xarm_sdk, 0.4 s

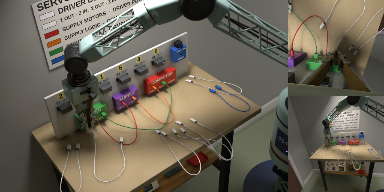R 864 -482 76, 0 -8 -100, 100 0 0, 12. Base. Camera 1314 684 1198, -41 -65 -64, -81 59 -8
arm.set_servo_cartesian([864.2, -482.1, 75.7, 180.0, 4.3, 89.9])
arm.set_gripper_position(57)
base.move(0.0, 0.0, 0.0)

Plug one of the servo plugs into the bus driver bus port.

arm.set_servo_cartesian([864.2, -493.3, 74.7, 180.0, 4.3, 89.9])
arm.set_gripper_position(2)
base.move(0.0, 0.2, 0.0)
